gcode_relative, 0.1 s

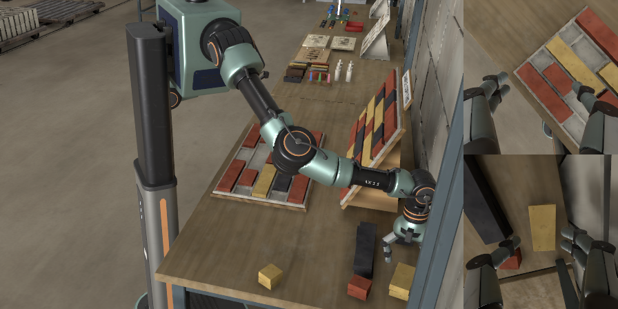R 402 -647 938, 0 0 -100, 62 -78 0, 64, tips 0 -41 145, 12 40 146, -12 40 146. L 400 289 1010, 39 14 -91, 16 -98 -8, 102, tips 0 60 146, 12 -59 147, -12 -59 147. Base. Camera -369 -1399 1791, 31 82 -48, 94 -35 0

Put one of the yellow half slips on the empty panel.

T1 G91 G1 X1.2 Y-0.7 Z-6.1 A0.0 B0.0 C0.2 S63.6
T2 G91 G1 X0.0 Y0.0 Z0.0 A0.0 B0.0 C0.0 S102.0
